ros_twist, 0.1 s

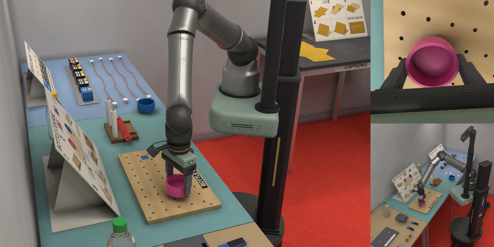R 185 527 775, 0 -1 -100, 74 -67 1, 76. Base. Camera -13 1596 1546, 15 -88 -46, -98 -17 1

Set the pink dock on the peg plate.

twist: {linear: {x: -0.004, y: -0.009, z: -0.041}, angular: {x: 0.00, y: 0.00, z: 0.00}}
gripper: {position: 0.066}
cmd_vel: {linear: {x: 0.000, y: 0.000}, angular: {z: 0.00}}
